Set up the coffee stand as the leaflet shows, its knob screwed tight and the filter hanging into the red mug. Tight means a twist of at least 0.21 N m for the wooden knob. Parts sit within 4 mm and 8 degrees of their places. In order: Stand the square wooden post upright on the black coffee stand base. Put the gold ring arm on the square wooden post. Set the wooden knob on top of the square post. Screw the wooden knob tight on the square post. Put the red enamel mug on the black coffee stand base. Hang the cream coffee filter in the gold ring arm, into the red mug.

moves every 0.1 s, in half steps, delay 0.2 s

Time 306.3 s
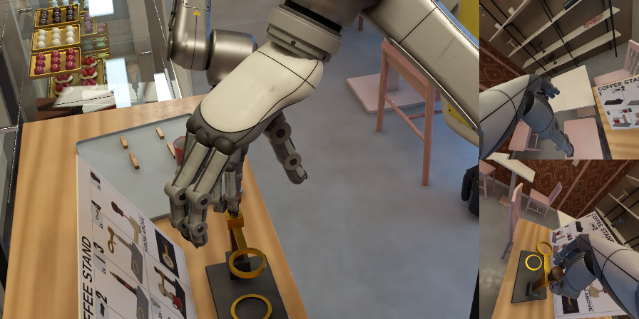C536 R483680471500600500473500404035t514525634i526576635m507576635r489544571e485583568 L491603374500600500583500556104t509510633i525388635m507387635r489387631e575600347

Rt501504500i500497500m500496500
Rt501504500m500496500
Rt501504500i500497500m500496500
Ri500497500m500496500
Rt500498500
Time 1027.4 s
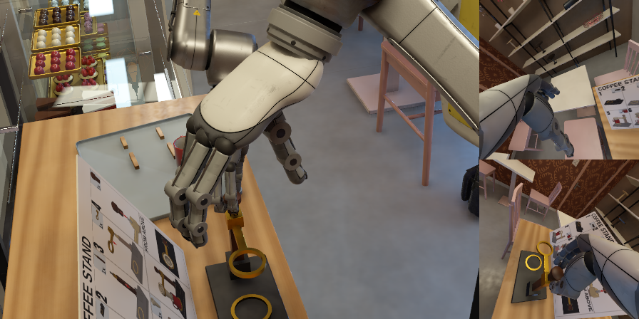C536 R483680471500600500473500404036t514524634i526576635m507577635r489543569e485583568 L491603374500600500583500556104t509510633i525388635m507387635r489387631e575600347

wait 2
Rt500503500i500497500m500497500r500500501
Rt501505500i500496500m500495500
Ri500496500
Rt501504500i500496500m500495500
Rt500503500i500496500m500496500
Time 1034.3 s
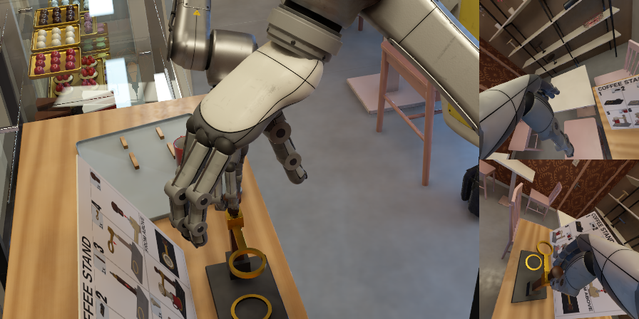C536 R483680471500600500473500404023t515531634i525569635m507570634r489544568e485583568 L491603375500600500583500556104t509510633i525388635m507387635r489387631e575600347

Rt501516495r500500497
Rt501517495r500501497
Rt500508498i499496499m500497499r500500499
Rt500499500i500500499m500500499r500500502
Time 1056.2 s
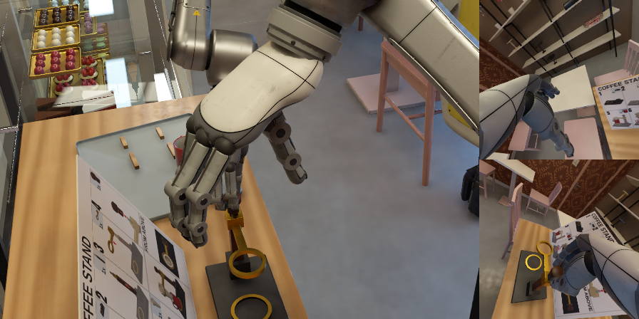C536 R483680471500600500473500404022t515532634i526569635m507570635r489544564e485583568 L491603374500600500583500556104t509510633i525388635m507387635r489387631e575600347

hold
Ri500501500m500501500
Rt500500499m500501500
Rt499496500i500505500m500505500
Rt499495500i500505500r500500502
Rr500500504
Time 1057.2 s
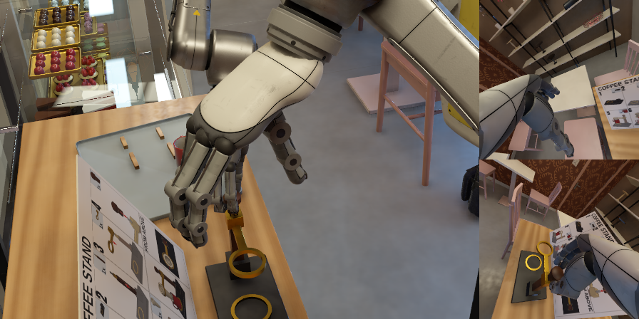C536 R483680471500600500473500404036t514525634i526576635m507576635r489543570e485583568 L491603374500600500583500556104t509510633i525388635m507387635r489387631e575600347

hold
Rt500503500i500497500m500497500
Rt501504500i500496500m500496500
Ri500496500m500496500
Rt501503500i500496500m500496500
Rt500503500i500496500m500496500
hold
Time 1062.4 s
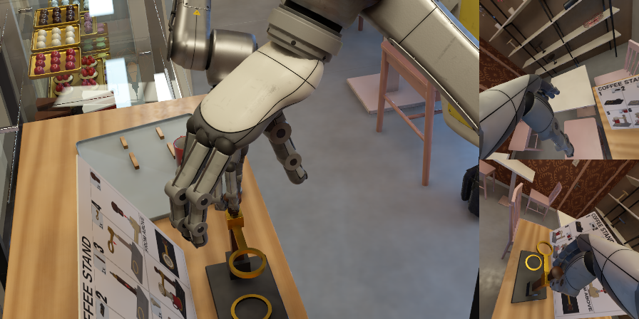C536 R483680471500600500473500404026t515529634i526570636m507571635r489543565e485583568 L491603374500600500583500556104t509510633i525388635m507387635r489387631e575600347

Rt499495500i500506500r500500503
Rt499497500r500500505
Rr500500505
hold
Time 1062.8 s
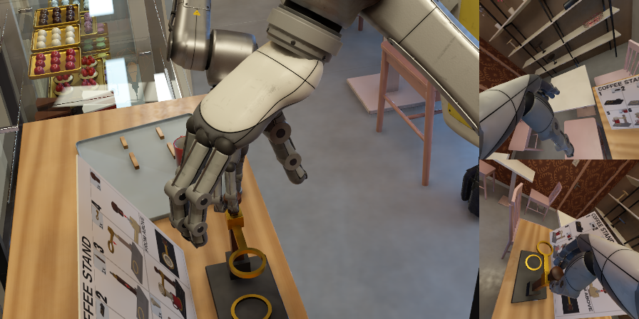C536 R483680471500600500473500404036t514524634i526576635m507576635r489543568e485583568 L491603374500600500583500556104t509510633i525388635m507387635r489387631e575600347

hold
Rr500500501
hold
Rt501504500i500497500m500497500
Rt501505500i500495500m500495500
Rt501505500
Rt501504500i500495500m500495500
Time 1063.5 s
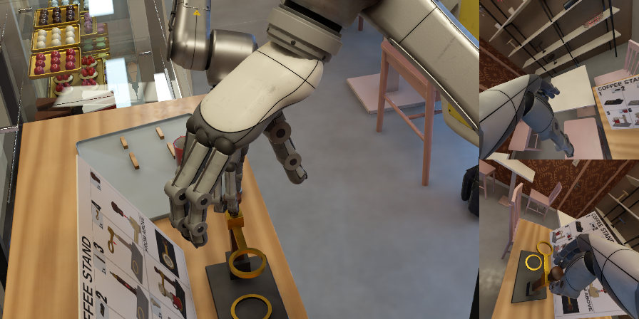C536 R483680471500600500473500404033t515526634i526575635m507575635r489543571e485583568 L491603374500600500583500556104t509510633i525388635m507387635r489387631e575600347

Rt500501500
Rt500505499i499498499m500498499
Rt501514496i499495498m500495497r500501497
Rt502522493i498491497m500491496r500500497
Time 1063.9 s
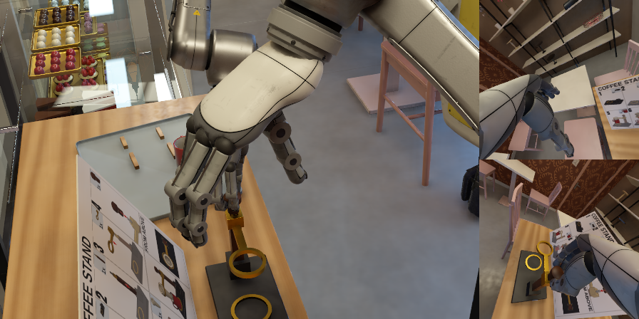C536 R483680471500600500473500404024t515530634i525570635m507570635r489543571e485583568 L491603374500600500583500556104t509510633i525388635m507387635r489387631e575600347

Rt502522492r500500497
Rt502522493i499489497m500490497r500500497
Rt502521493r500500497
Rt501521493r500500497
Rt501521493i498490497r500501497
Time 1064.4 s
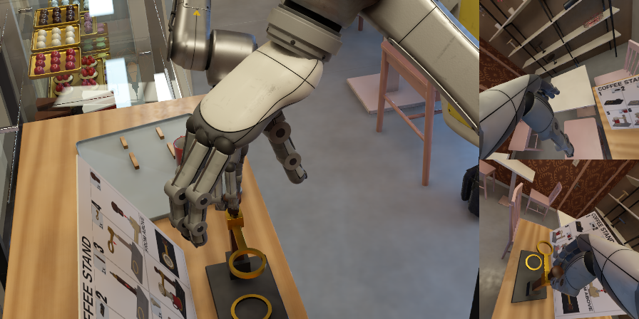C536 R483680471500600500473500404022t516532633i526569635m507570635r489544567e485583568 L491603375500600500583500556104t509510633i525388635m507387635r489387631e575600347

Rt501511497i499495499m500495498r500500499
Rt500501500i500501500m499500500r500500502
Rt500499500m500501500
Ri500501500m500501500
Rt500500499i500501500
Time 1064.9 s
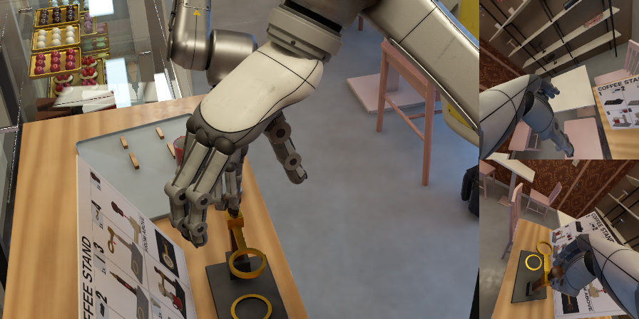C536 R483680471500600500473500404025t515529634i526570635m507571635r489544566e485583568 L491603374500600500583500556104t509510633i525388635m507387635r489387631e575600347

Rt500500499i500501500m500501500
Rt499496500i500504500m500505500
hold
Rm500503500
Ri500502500m500501500r500500502
Ri500502500m500501500r500500503
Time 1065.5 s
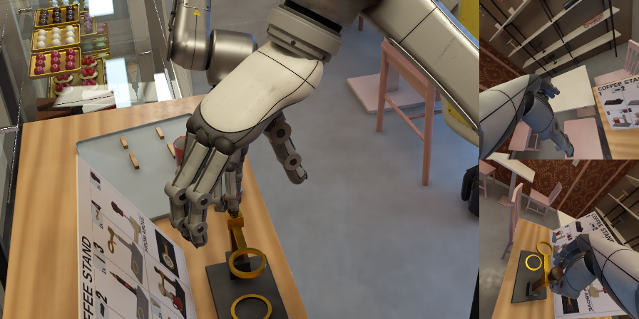C536 R483680471500600500473500404034t514525634i526574635m507576635r489544566e485583568 L491603374500600500583500556104t509510633i525388635m507387635r489387631e575600347

Rr500500504
hold
Rr500500502
Rt500503500i499497500m500497500
Rt501504500i499496500m500496500
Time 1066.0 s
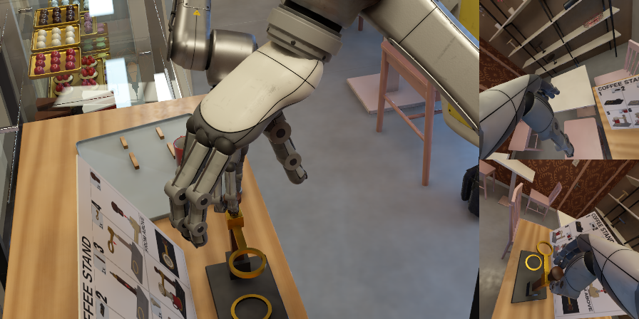C536 R483680471500600500473500404035t514525634i526576635m507576635r489544571e485583568 L491603374500600500583500556104t509510633i525388635m507387635r489387631e575600347

Rm500496500
Rt500503500i500496500m500496500
Rt500503500i500496500m500496500
hold
Rt500506499m500497499r500500499
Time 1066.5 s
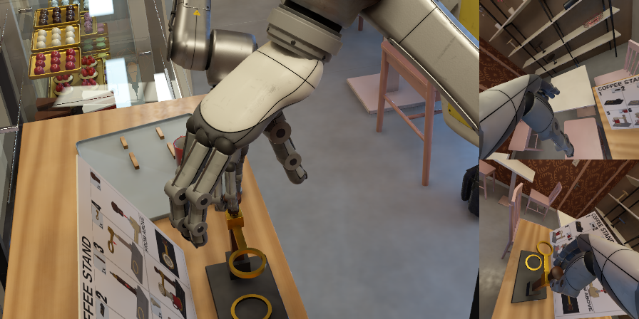C536 R483680471500600500473500404027t515529634i525572635m507572635r489544571e485583568 L491603375500600500583500556104t509510633i525388635m507387635r489387631e575600347

Rt501516496i499495498m500494497r500500497
Rt502523493i499491497m499490496
Rt502522493r500500497
Rt502522493i499489497m499489496r500500497
Rt502522493r500500497
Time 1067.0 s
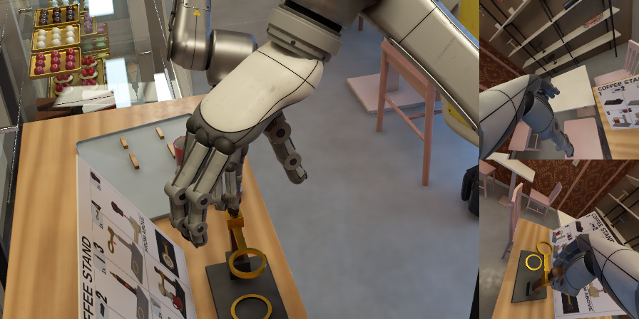C536 R483680471500600500473500404022t516532634i526569635m506569635r489544568e485583568 L491603375500600500583500556104t509510633i525388635m507387635r489387631e575600347

Rt501521493r500500497
Rt501520494i498491498m500490497r500501497
Rt501519494m500491497r500501497
Rt500510498i499496499m500496499r500500499
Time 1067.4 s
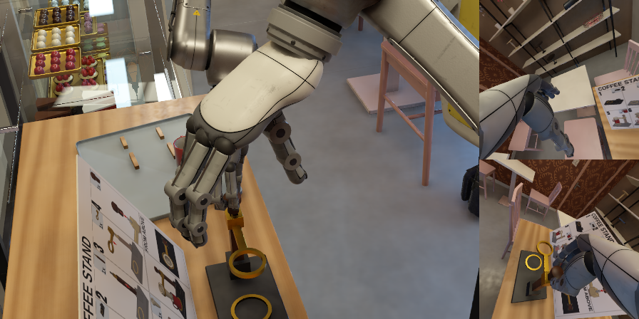C536 R483680471500600500473500404021t515531634i526569635m506569635r489544564e485583568 L491603374500600500583500556104t509510633i525388635m507387635r489387631e575600347

Rt500501500i501500500m500500499r500499502
Rt500499500
Ri500501500m500501500
Rm500501500
Rt500500499i500502500m500502500
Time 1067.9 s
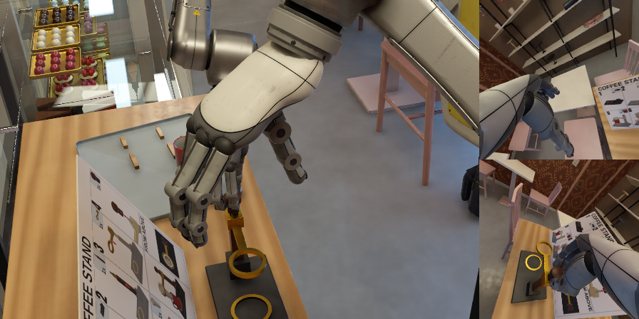C536 R483680471500600500473500404024t515530634i526569635m506570635r489544565e485583568 L491603374500600500583500556104t509510633i525388635m507387635r489387631e575600347

Rt499496500i500505500m500505500
Rt499495500i500505500m500505500r500500503
Ri500504500r500500505
Rt500499500i500502500
Rm501501500r500500503
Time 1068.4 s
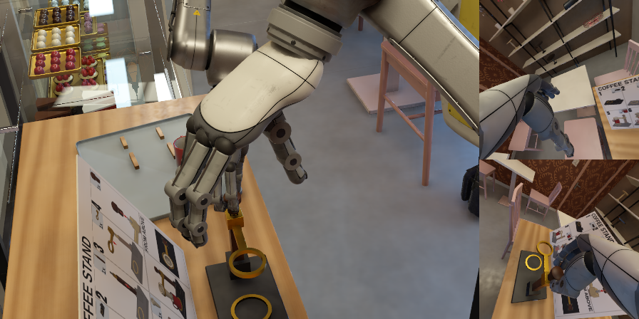C536 R483680471500600500473500404032t515526634i526574635m506575635r489543566e485583568 L491603374500600500583500556104t509510633i525388635m507387635r489387631e575600347

hold
Rr500500501
hold
Rt500503500i500496500m500497500
Rt501504500i500495500m500496500
Rt501504500i500495500m500496500
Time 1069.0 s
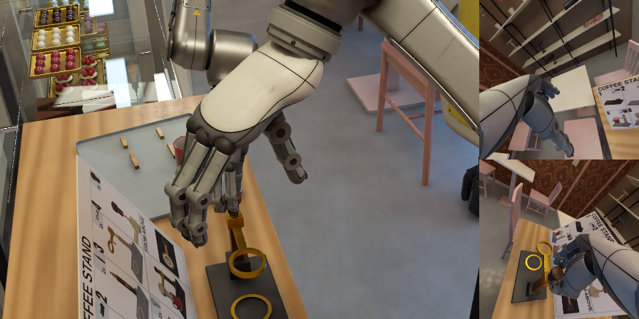C536 R483680471500600500473500404034t514525634i526575635m507576635r489543571e485583568 L491603375500600500583500556104t509510633i525388635m507387635r489387631e575600347

Rt501504500i500496500m500496500
Rm500496500
Rt500501500m499500500
Rt501509498i499495499m500497499r500500498
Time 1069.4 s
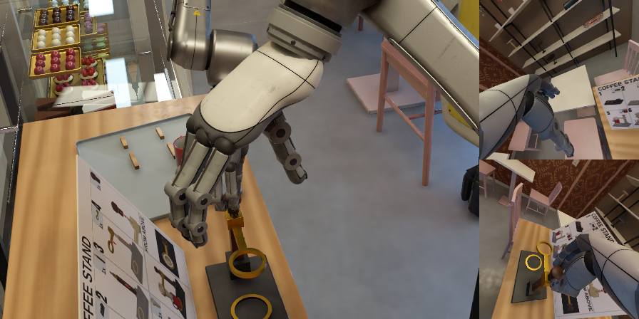C536 R483680471500600500473500404025t515529634i526570636m507571635r489543571e485583568 L491603375500600500583500556104t509510633i525388635m507387635r489387631e575600347

Rt501519494i498491497m499493497r500500497
Rt502519494m500492497r500500497
Rt501514496i499493498m500495498r500500497
Rt501515496i499491498m500493498r500500497
Rt501515496r500500497
Rt501515496r500501497
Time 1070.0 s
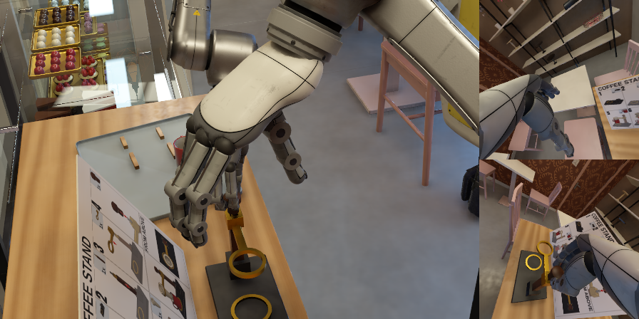C536 R483680471500600500473500404022t515531633i526569635m507570635r489544567e485583568 L491603375500600500583500556104t509510633i525388635m507387635r489387631e575600347

Rt501514497i499492498m500494498r500501497
Rt500513497i499493498m500495498r500501497
Rt500506498i499497499m500498499r500500499
Rt500500499i499500500m499500500r500499502
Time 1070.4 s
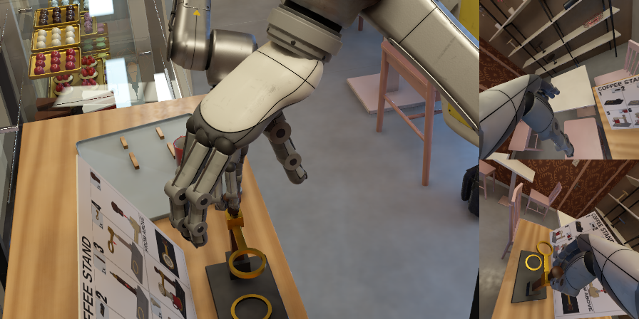C536 R483680471500600500473500404022t515531634i526568636m507569635r489544563e485583568 L491603374500600500583500556104t509510633i525388635m507387635r489387631e575600347

Ri500501500m500501500
Rt500499500
Ri500501500m500501500
Ri500502500m500502500
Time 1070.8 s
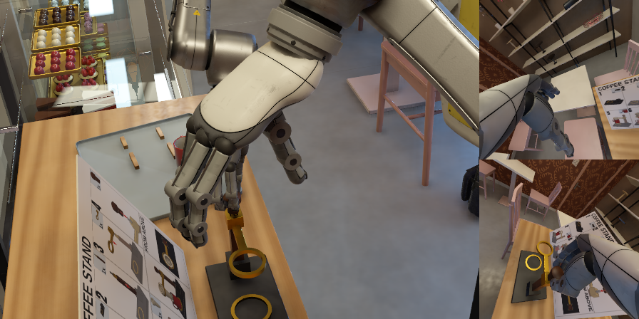C536 R483680471500600500473500404025t515529634i526570636m506571635r489544564e485583568 L491603374500600500583500556104t509510633i525388635m507387635r489387631e575600347

Rt499496500i500505500m500505500
Ri500506500r500500503
Rr500500505
Rt500499500r500500505
Rm500501500r500500504
